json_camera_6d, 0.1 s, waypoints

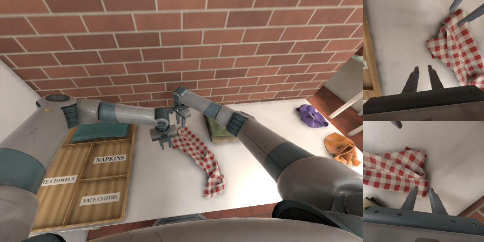R -4 23 899, 1 64 77, -66 -57 48, 38. L -89 148 768, 0 63 78, 97 -20 16, 31. Base. Head -7 51. Camera 1575, 0 -63 -78
{"right": {"position": [-0.004, 0.023, 0.899], "rotation": [-0.747, 0.514, -0.421, -0.665, -0.569, 0.484], "gripper": 0.038}, "left": {"position": [-0.089, 0.148, 0.768], "rotation": [-0.253, -0.754, 0.606, 0.967, -0.196, 0.160], "gripper": 0.031}, "base": [0.000, 0.000, 0.000], "head": [-0.114, 0.884]}

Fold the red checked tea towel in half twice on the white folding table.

{"right": {"position": [-0.003, 0.034, 0.914], "rotation": [-0.758, 0.504, -0.413, -0.651, -0.560, 0.512], "gripper": 0.041}, "left": {"position": [-0.141, 0.150, 0.739], "rotation": [0.116, -0.769, 0.628, 0.993, 0.090, -0.074], "gripper": 0.031}, "base": [-0.001, 0.000, 0.000], "head": [-0.114, 0.884]}
